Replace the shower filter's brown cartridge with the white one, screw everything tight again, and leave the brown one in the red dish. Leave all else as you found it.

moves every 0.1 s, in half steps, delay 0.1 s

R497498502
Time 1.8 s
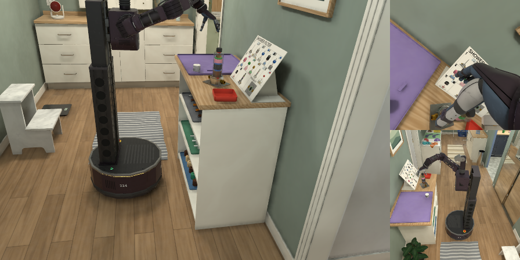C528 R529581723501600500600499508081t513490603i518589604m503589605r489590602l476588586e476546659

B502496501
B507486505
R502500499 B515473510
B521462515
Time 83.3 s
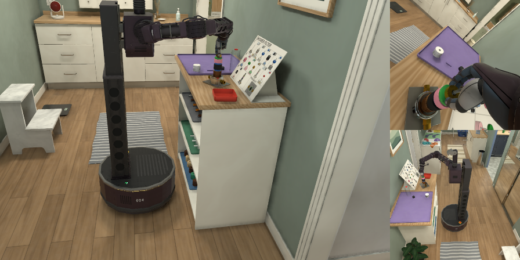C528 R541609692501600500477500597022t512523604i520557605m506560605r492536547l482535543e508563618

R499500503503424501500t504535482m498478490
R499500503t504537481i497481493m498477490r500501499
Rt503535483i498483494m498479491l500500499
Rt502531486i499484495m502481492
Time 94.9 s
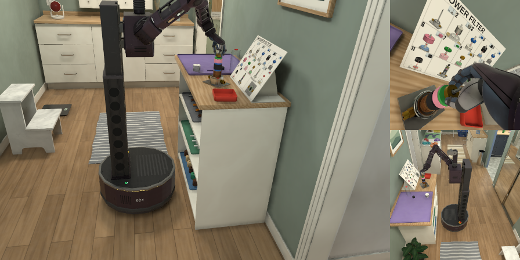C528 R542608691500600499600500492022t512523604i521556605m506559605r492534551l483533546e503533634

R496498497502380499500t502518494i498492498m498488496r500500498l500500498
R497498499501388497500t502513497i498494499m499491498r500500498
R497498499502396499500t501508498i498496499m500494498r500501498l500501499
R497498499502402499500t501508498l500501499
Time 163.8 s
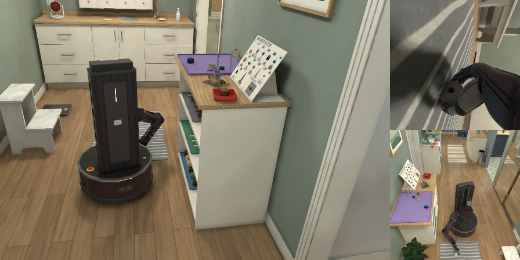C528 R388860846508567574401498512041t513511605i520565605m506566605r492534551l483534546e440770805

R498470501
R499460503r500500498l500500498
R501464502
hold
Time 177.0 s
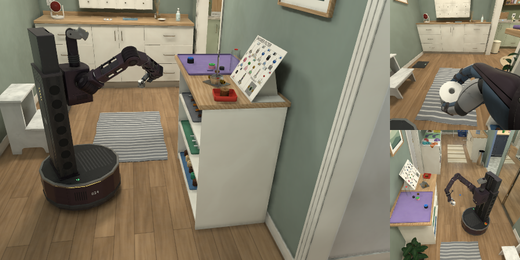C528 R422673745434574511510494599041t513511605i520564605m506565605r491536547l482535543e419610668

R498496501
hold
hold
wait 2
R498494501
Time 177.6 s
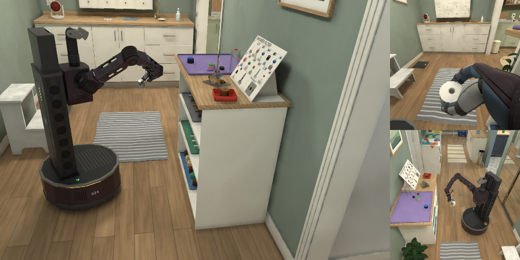C528 R422673745434574511510494599041t513511605i520564605m506565605r491536547l482535543e419610668

R498486501e500488500
R498476501e500476500
R498468501e502468499
R497462499e502462499
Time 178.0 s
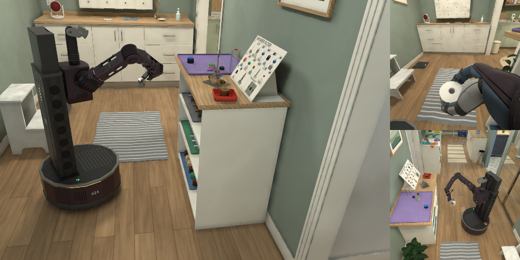C528 R422668745434574511510494599041t513511605i520564605m506565605r491536547l482535543e419606669

R497454499e499456498
R498448501e497452499
R498442501e497450499
R498446501e497450499
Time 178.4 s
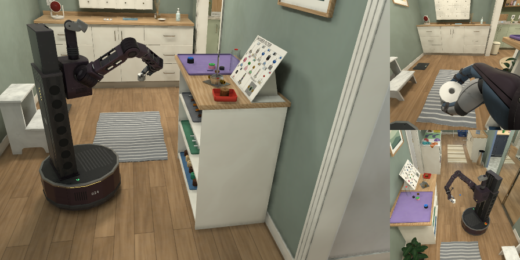C528 R422659745434574511510494599041t513511605i520564605m506565605r491536547l482535543e418596668

R498448501e499452498
R498452501e500454500
R498452501e499454498
R497456499e500456500
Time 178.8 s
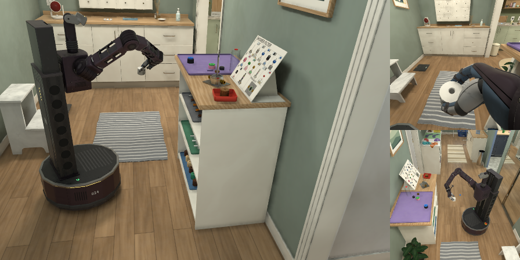C528 R422649745434574511510494599041t513511605i520564605m506565605r491536547l482535543e418587668

R497454499e499456498
R498456501e502458499
R498454501e502456499
R498456501e502456499
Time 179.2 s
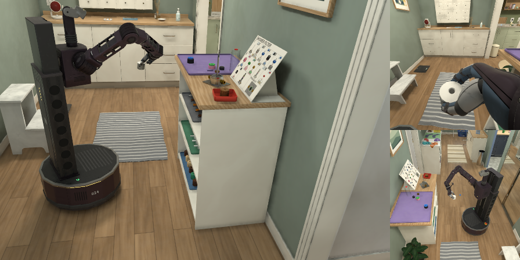C528 R422640745434574511510494599041t513511605i520564605m506565605r491536547l482535543e418578668

R497452499e500454500
R496454500e500456500
R497454502e500456500
R498458501e502458499
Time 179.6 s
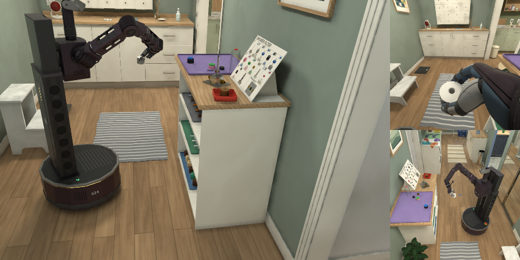C528 R421631745434574511510494599041t513511605i520564605m506565605r491536547l482535543e418569668

R498454501e500456500
R498454501e500456500
R498452501e500456500
R498456501e502456499
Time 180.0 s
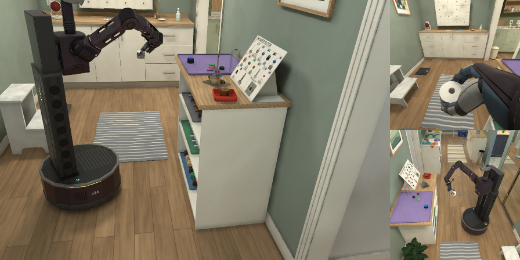C528 R422622745434574511510494599041t513511605i520564605m506565605r491536547l482535543e418560668

R497452499e499454498
R496456500e500456500
R497456502e500458500
R498456501e502458499
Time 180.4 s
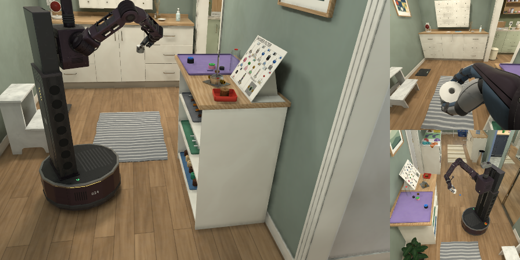C528 R421613745434574511510494599041t513511605i520564605m506565605r491536547l482535543e418551668

R498454501e502456499
R497454499e502454499
R498452501e500452500
R498452501e500454500
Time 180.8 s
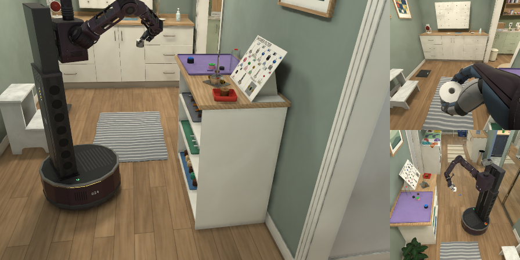C528 R422604745434574511510494599041t513511605i520564605m506565605r491536547l482535543e418542668

R497454502e500456500
R496456500e502458499
R497462499e503460501
R498470501e504466500
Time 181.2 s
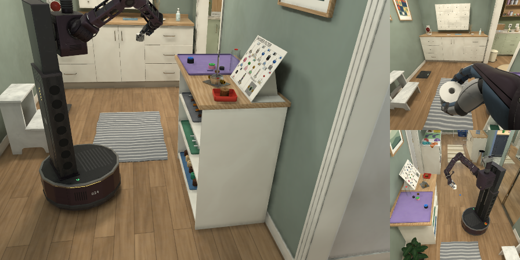C528 R422595745434574511510494599041t513511605i520564605m506565605r491536547l482535543e418533668

R498480501e504478500
R498488501e502488499
hold
hold
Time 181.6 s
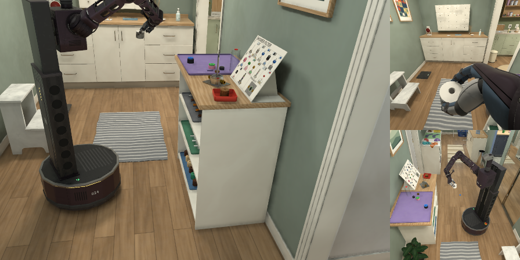C528 R422593745434574511510494599041t513511605i520564605m506565605r491536547l482535543e419530668

hold
R504494500501504497500
R513488495503508494500e499502478
R526482490506514490500e498504460
R537474484508518486500e495504450
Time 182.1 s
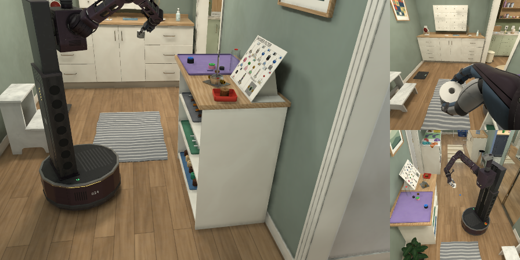C528 R425591744438577516514492599041t513511605i520564605m506565605r491536547l482535543e419530664

R550466479508526482500e488498445
R562458475511532478500e479492443
R569450464512536477500
R575446454514538476500
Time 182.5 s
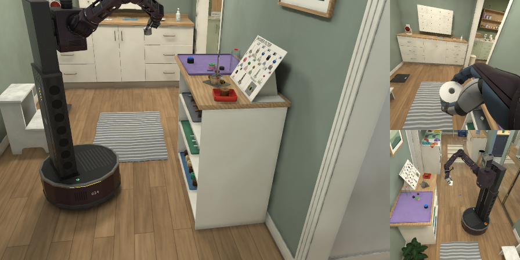C528 R438584739454582533533481593041t513511605i520564605m506565605r491536547l482535543e415529653

R577442445517542477500
R578440438517544477500
R576440430517544477500
R569442427516544480500
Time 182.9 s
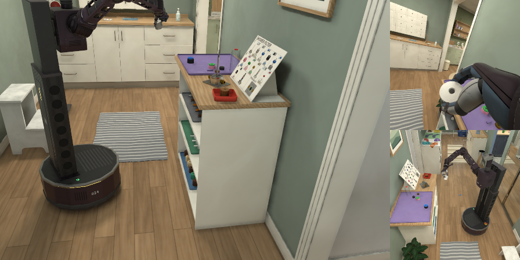C528 R456572727479583553554465577041t513511605i520564605m506565605r491536547l482535543e408528639

R564444423517544481500
R560448418518544483500
R556452411517544486500
R552458404518544488500
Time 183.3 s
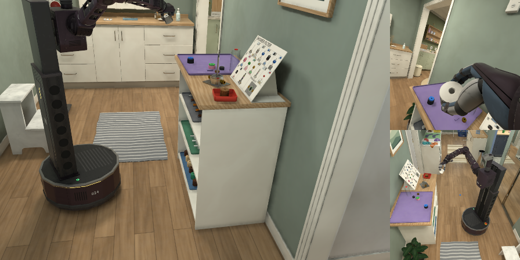C528 R470561711507576565569449552041t513511605i520564605m506565605r491536547l482535543e400530627

R549466404517544490500
R546474406519542494500
R544482402521546497500
R542490399522548499500
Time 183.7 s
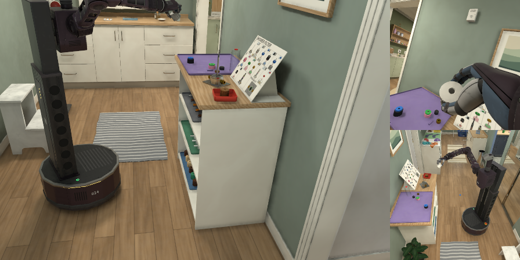C528 R480555691530566569577441522041t513511605i520564605m506565605r491536547l482535543e393536617

R536506397523550503500
R532524402524548510500
R531546416523546517500
R530566435524546523500e501528486
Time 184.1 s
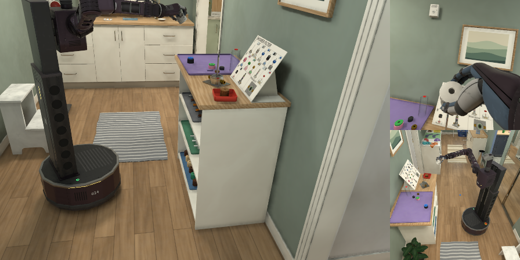C528 R489561668550556566583447482041t513511605i520564605m506565605r491536547l482535543e389544610

R525584475521540534500e519510505
R515592519516532541500e537492525
R501578564506518543500e546462550
R489554591495506540500
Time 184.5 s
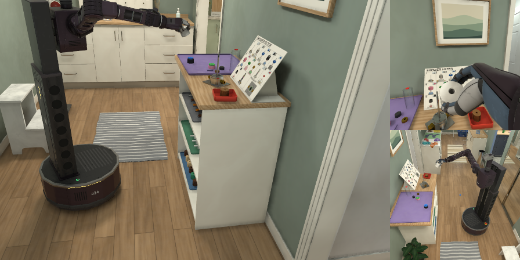C528 R492576671548562562588470462041t513511605i520564605m506565605r491536547l482535543e395543614

R475526603484498532500
R464508600476492527500
R463492581474492519500
R467484560477492513500e489424586
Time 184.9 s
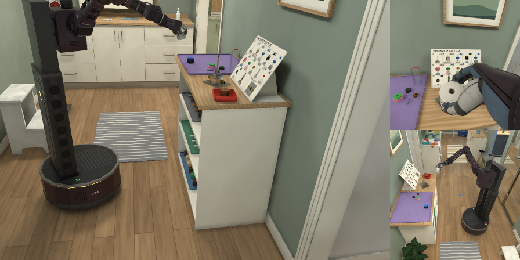C528 R485580689533578553593482468041t513511605i520564605m506565605r491536547l482535543e399524634

R474484535483494507500e488454552
R484490516489496504500e491476525
R491494505e496490509
hold
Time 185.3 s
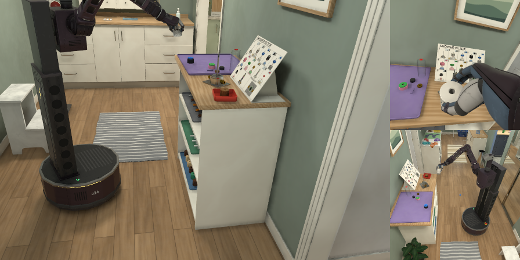C528 R482578693529584547595483472041t513511605i520564605m506565605r491536547l482535543e398518641

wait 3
R497498502
hold
R497498502
hold
hold
B500500498
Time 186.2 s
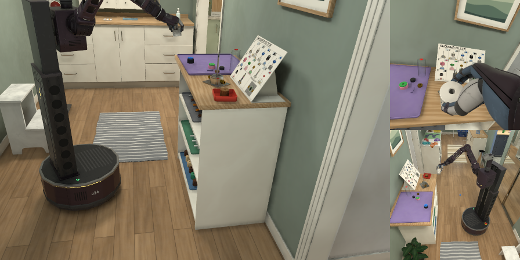C528 R481578694529584547595483472041t513511605i520564605m506565605r491536547l482535543e397517641

B502500494
B504500487
B507500480
B509500473
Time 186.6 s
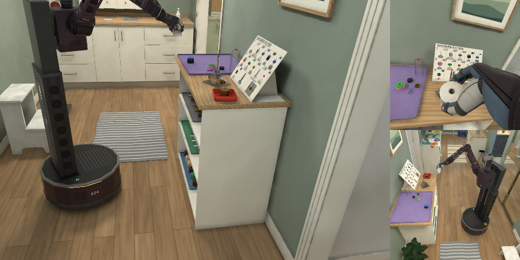C528 R482578688530583546594483469041t513511605i520564605m506565605r491536547l482535543e397517639

B511500466
B513500460
B515500454
B517500449
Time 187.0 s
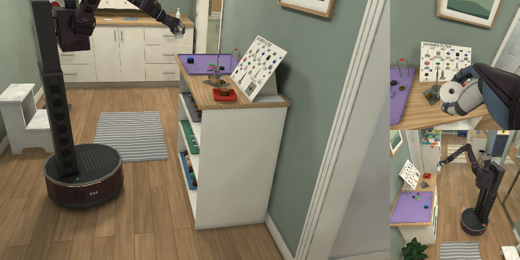C528 R485578672535583542589483458041t513511605i520564605m506565605r491536547l482535543e394517633

B519500443
B520500438
B522500433
B523499428
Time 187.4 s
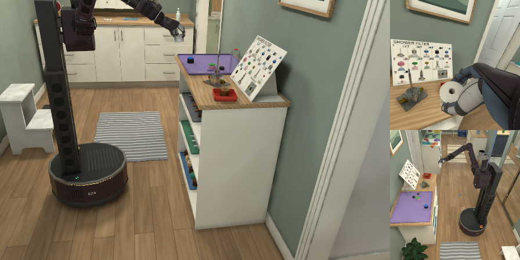C528 R485578647543583535580483442041t513511605i520564605m506565605r491536547l482535543e389517625

B525499425
B526499422
B526499421
B526499419
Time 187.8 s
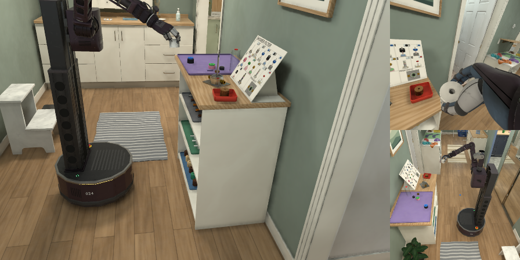C528 R479578615550584524564483425041t513511605i520564605m506565605r491536547l482535543e380517616

B527499417
B527499416
B527499417
B527499416
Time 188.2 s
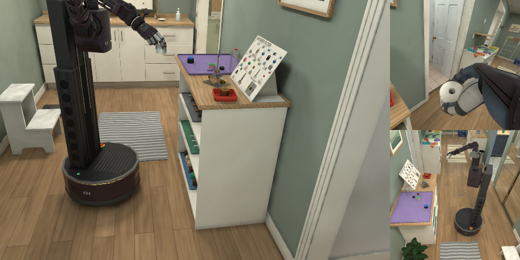C528 R464578583554584511544483412041t513511605i520564605m506565605r491536547l482535543e368517610

B528499416
B527499418
B526499420
B525499423
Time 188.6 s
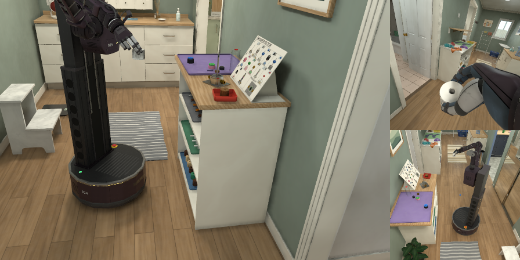C528 R441578556555584497520483403041t513511605i520564605m506565605r491536547l482535543e355517606

B524499427
B523499429
B521500434
B520500439
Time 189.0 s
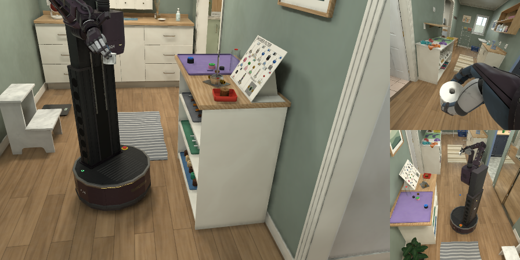C528 R417578538553584485499483401041t513511605i520564605m506565605r491536547l482535543e344517605

B518500444
B517500449
B515500455
B513500461
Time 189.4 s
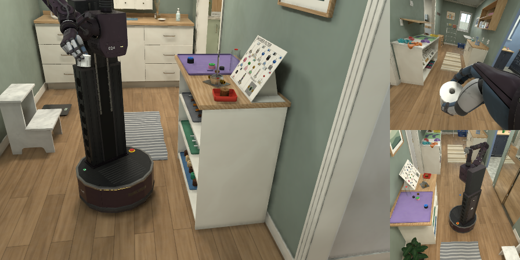C528 R396578528550584477482483403041t513511605i520564605m506565605r491536547l482535543e336517607

B510500468
B508500475
B506500481
B504500488
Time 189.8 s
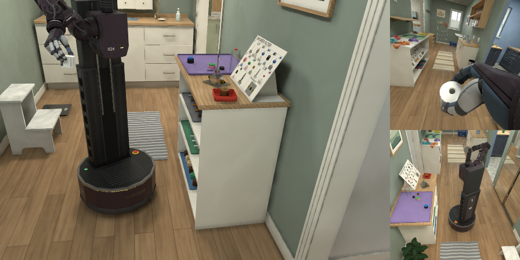C528 R387578525548583473476483404041t513511605i520564605m506565605r491536547l482535543e331517608

B502500495
hold
hold
hold
R497498502
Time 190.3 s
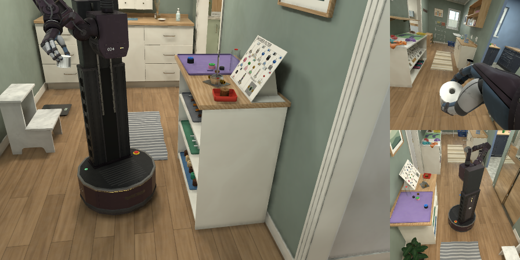C528 R386578525548584473475483405041t513511605i520564605m506565605r491536547l482535543e331517608

R487498501500504500500
R470496500502506499500e478506510
R454496503501510497500e462512514
R439500506501512497500e448520518
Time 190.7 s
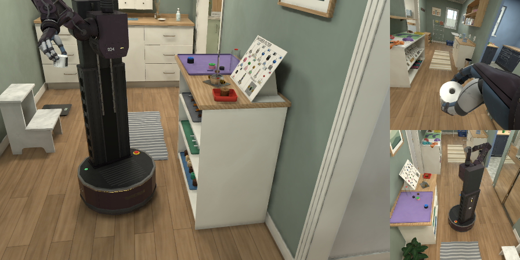C528 R380577525547583471471484406041t513511605i520564605m506565605r491536547l482535543e327518610

R432508510503514496500e436532517
R434518514503514496500e425548514
R444530518502512495500e421568510
R463544523503506494500e419588502
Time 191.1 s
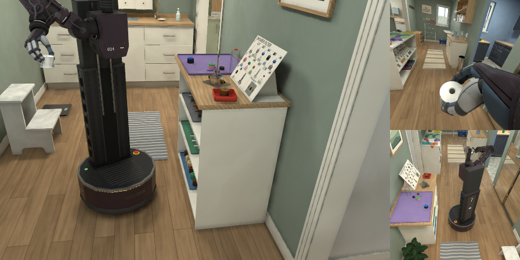C528 R367581527547582468462486409041t513511605i520564605m506565605r491536547l482535543e312528613

R488552527503500494500e427606493
R515556531504494495500e439618481
R542554534504486495500e457626472
R563544536503480494500e479618466
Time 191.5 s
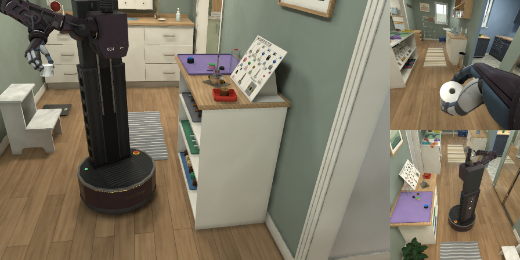C528 R368592533552581472465490407041t513511605i520564605m506565605r491536547l482535543e300550610

R580534536502476495500e496608461
R589522540503472496500t501524495i498489499m500487496r500501500e512592456
R599514546504468495500e524576452
R607504552504462495500e534560451
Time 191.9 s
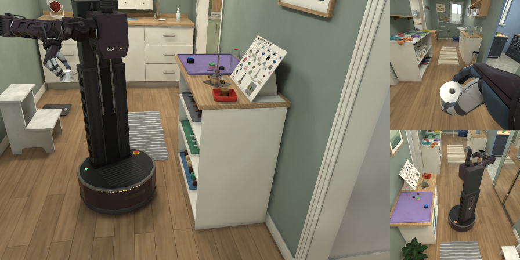C528 R385597541559579484483493402041t513511605i520564606m506565605r491536547l482535543e301570601

R613496558504460495500
R612486566504456495500e552538446
R611478571506454494500e554514449
R605472577504454495500
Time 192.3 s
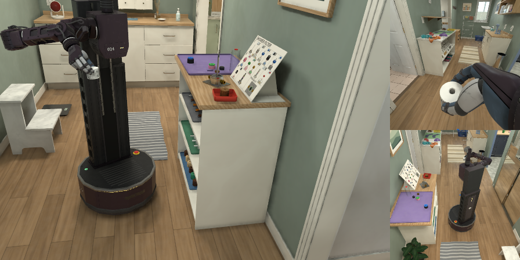C528 R408595554563577505512496401041t513511605i520564606m506565605r491536547l482535542e312578590

R596470582505456497500
R584470581505456497500
R573470578505458497500
R559474572505464497500e539466476
